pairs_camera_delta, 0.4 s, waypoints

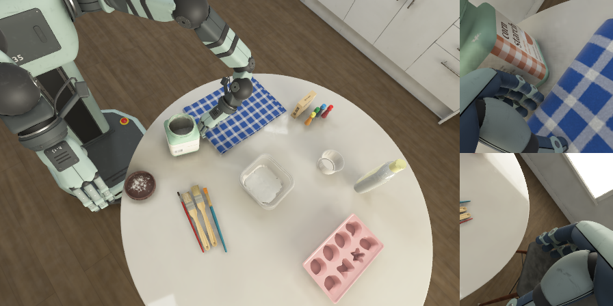R -257 51 503, -13 42 90, 63 73 -26, 81, tips 13 -10 103, 18 89 104, 3 90 105, -11 90 102. L -74 -91 938, -13 42 90, 84 -44 32, 46, tips 13 -10 105, 18 -68 105, 3 -69 105, -10 -69 102. Camera 833, 12 -42 -90

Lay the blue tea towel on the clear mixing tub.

R: position x=+0 y=+0 z=+0 rotation rx=+0.0 ry=+0.1 rz=+0.0 | L: position x=-3 y=+5 z=+7 rotation rx=+0.2 ry=+0.1 rz=+0.0 grip=+1 thumb thumb_x=+0 thumb_y=+1 thumb_z=+0 index index_x=+0 index_y=+0 index_z=+0 middle middle_x=+0 middle_y=+0 middle_z=+0 ring ring_x=+0 ring_y=+0 ring_z=+0
